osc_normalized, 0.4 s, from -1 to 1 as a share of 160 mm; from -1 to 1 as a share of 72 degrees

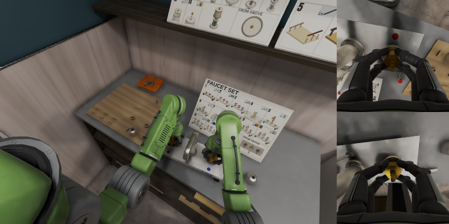R 490 -53 907, 0 0 -100, -18 -98 0, 15, tips 18 -15 146, 18 15 146, -18 14 146, -18 -14 146. L 508 151 906, 0 0 -100, -4 100 0, 9, tips 19 10 146, 18 -15 146, -18 -17 146, -18 15 146. Base. Head 20 49. Camera 107 27 1602, 62 22 -75, 34 -94 0

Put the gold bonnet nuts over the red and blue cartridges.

[0.003, 0.004, -0.003, 0.002, -0.001, -0.577, 1.00, 0.000, 0.000, 0.000, 0.000, 0.006, 0.003, 0.000, 0.008, 0.003, 0.000, 0.000, 0.000, 0.005, 0.000, -0.004, -0.001, -0.002, -0.508, 1.00, 0.000, 0.000, 0.000, 0.000, -0.010, 0.010, 0.000, -0.006, 0.000, 0.000, 0.004, 0.006, 0.000, 0.000, 0.000, 0.000, 0.000]
